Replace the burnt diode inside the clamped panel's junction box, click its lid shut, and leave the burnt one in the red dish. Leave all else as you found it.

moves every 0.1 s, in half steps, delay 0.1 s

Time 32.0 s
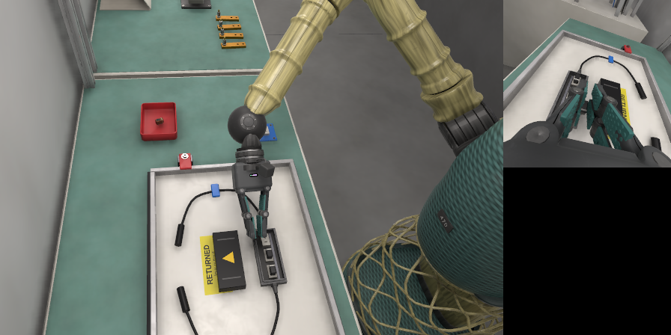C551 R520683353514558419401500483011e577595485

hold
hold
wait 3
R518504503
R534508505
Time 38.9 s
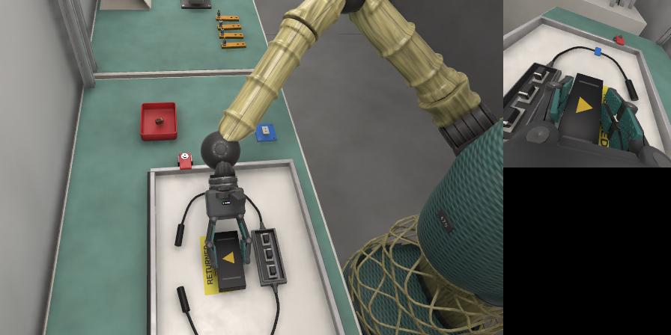C551 R506692340514559420402500483057e565602469

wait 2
R502484499
R503466500
R513446502
R530440504
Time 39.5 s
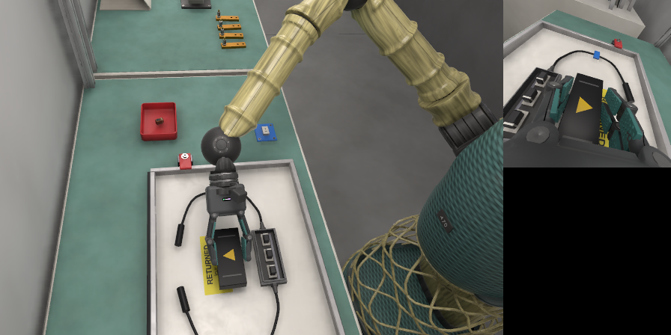C551 R507686341514559420402500483057e568598470

R557454509
R583480513
R590504515e531484545
R577518513
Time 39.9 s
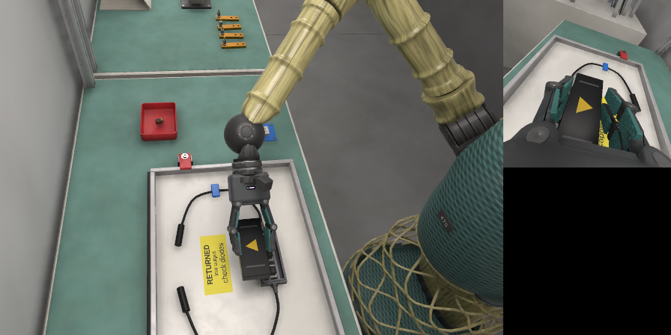C551 R522680343513559420401499483057e576591477

R546528508
R518532503
R503522500
hold
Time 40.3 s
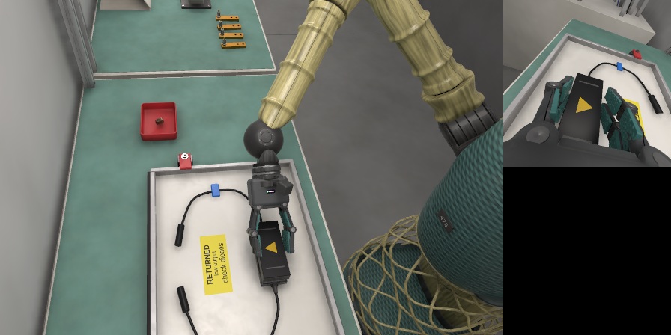C551 R528686344514559420402500483057e576593480

R502498499500502500500
R502498499
hold
R500502500
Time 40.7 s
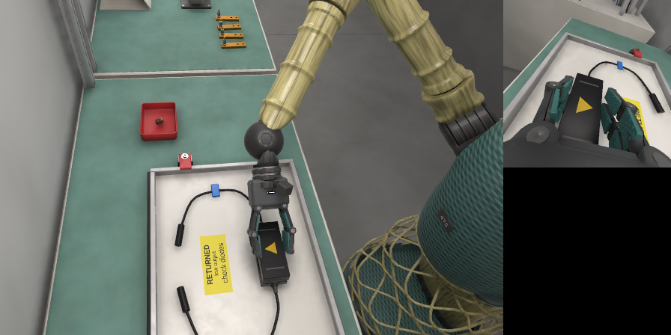C551 R528686344513559420401500484057e576593480

R500508500
R500514500
R500516500
R500514500
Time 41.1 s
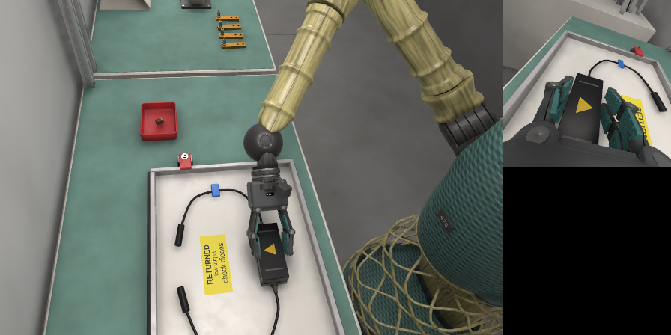C551 R528689345513559420401500483057e575595480

R500514500
R500518500
hold
hold
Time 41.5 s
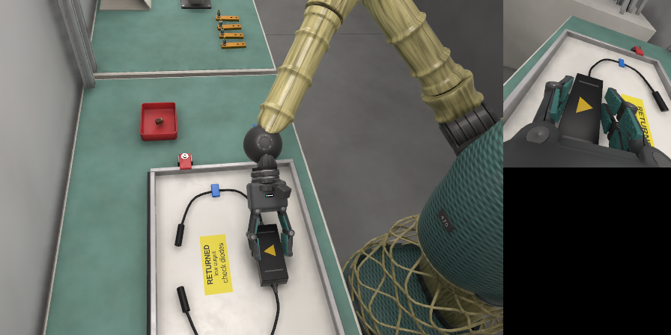C551 R528689344513558419401499483057e574596480

R500508500
R500500500
R500498500
hold
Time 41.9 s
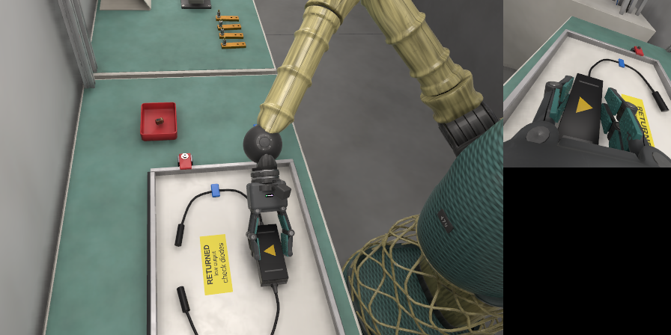C551 R528689344513558420401500483057e574595480

hold
R500500500
R500500500502500499519
hold
hold
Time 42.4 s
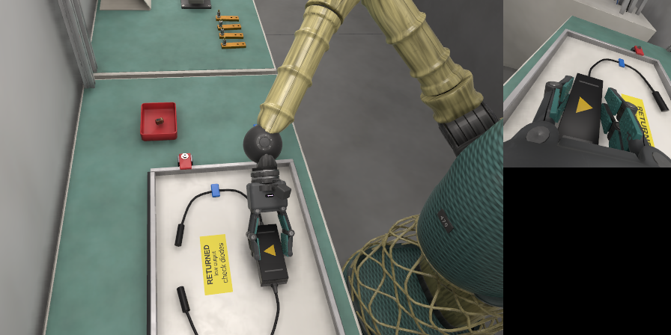C551 R528689345513558420401500484063e574595480

hold
R502498499
R502486499
R501470502
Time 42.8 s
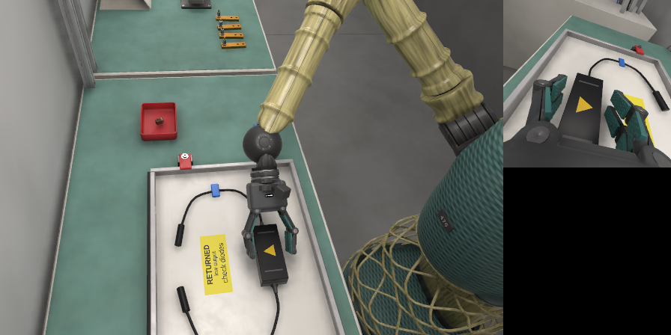C551 R528689345514559420401500483076e575594480

R499446511
R495428525
R492424546e547470536
R490436559e546480545
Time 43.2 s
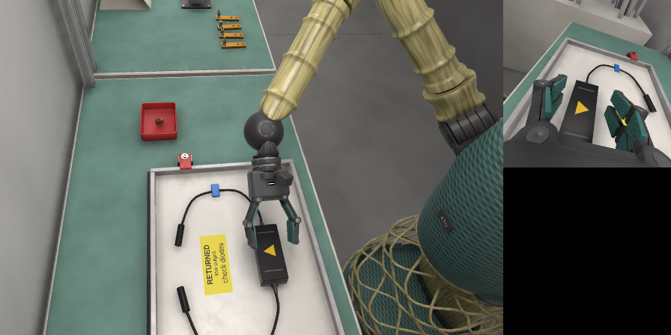C551 R528676348513559420401500484076e583587484

R489454552
R495474531
R498488513
hold
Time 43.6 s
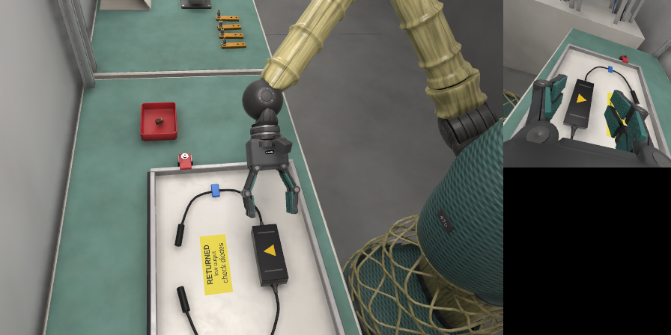C551 R526668358513559420401500484076e589585489

hold
hold
hold
hold
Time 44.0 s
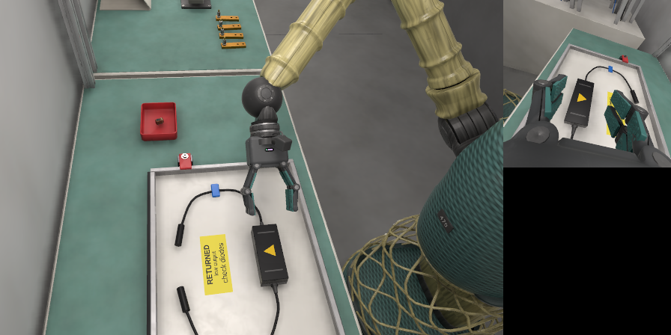C551 R526668358513559420401500483076e589585489

hold
hold
hold
hold
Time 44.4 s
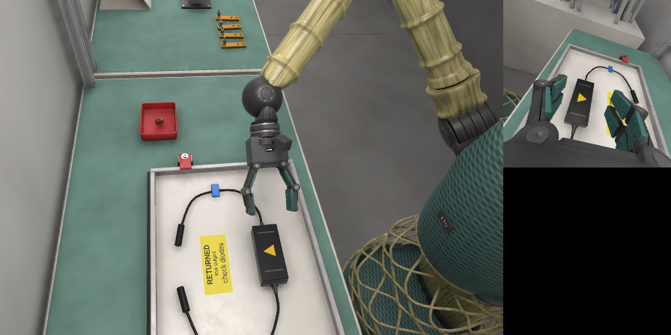C551 R526668358513559420401500483076e589585489

hold
